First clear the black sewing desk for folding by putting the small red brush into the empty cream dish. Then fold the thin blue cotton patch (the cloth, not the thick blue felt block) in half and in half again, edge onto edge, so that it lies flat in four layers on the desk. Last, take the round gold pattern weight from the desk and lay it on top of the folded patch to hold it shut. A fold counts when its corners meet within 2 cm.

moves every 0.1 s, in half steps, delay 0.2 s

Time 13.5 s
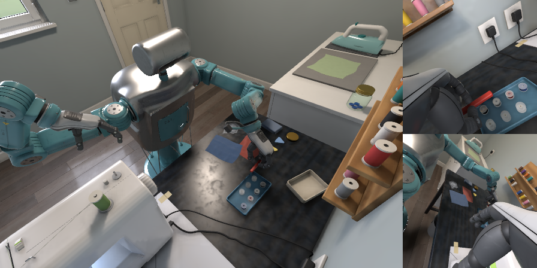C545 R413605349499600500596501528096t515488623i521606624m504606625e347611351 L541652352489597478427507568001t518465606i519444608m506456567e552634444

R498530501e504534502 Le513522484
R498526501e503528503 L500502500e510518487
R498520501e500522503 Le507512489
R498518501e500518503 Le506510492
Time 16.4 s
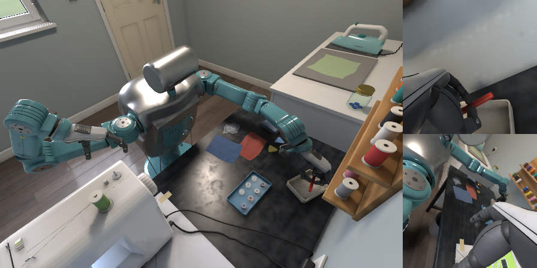C545 R413617349500600500596500528096t515488623i521606624m504606625e347623352 L588663338499596472414514550000t518465606i518444608m506455563e552640432

L497514503
L495528504
L495538504
L495540504
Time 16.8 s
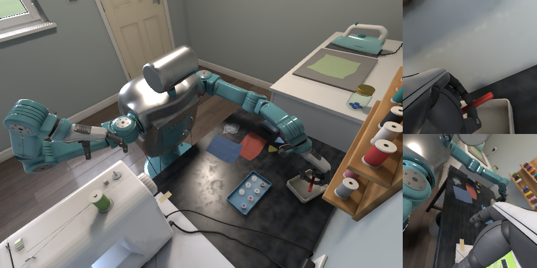C545 R413617349500600500596500528096t515488623i521606624m504606625e347623352 L588664338499596472414514550000t518465606i519444608m506456566e553641433

L496536501
L498530501
L500522500
L500516500
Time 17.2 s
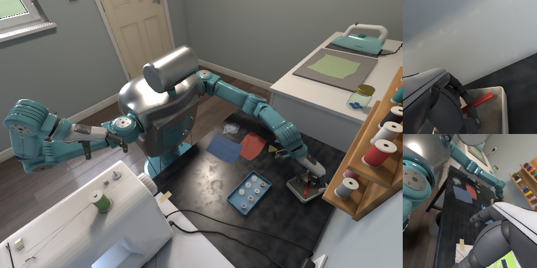C545 R413617349500600500596500528096t515488623i521606624m504606625e347623352 L587672338499596472414514550000t518465606i519444608m506456566e553646435

L500508500
hold
Lt501498499m500500501
Lt501497499i501504498
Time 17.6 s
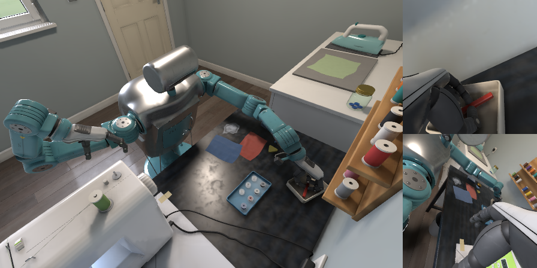C545 R413617349500600500596500528096t515488623i521606624m504606625e347623352 L587675338499596472414514550000t517465606i519444608m506456566e553648435

Lt501498499i501503498
Lt500499500i500501500m500500499
Lt500501500i500499500m500500499
Lt499502500i499498500
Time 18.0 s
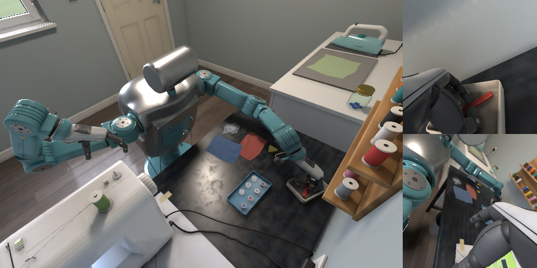C545 R413617349500600500596500528096t515488623i521606624m504606625e347623352 L587675339499596472414513550000t518465606i519444608m506456567e553648435

Lt500503500
Lt500503501i500498500
Lt500504501i500497500
Lt500505501
